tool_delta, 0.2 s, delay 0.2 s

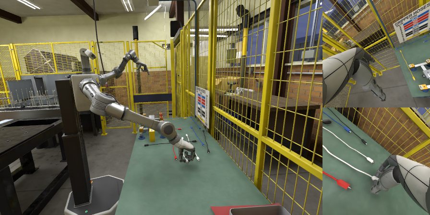R 118 496 809, 0 100 0, 100 0 5, 0, tips 18 40 122, 20 64 123, 7 48 68, -11 47 60. L -194 28 1771, 0 100 0, -95 0 -32, 73, tips 9 10 133, 17 -112 134, 7 -47 81, -11 -44 72. Base. Camera 1369, -1 22 98, 100 4 0

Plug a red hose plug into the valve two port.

R500499515t502520491i503480489m500500500r500500500 L500500500500500500499t500500500i500500500m500500501r500500500 B500500500
